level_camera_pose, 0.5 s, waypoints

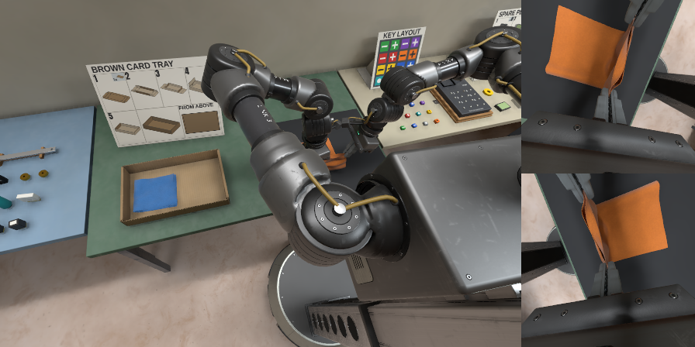R 345 724 490, -20 98 -8, -18 4 98, 2. L 225 729 459, 22 97 2, 33 -6 -94, 3. Base. Camera 1606, 4 88 48, 100 -4 0
R586681372480598492482504598002 L556682365522597502533494406003 B500500500

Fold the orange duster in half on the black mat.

R582687391476596487487510599003 L551688382528596499535489407005
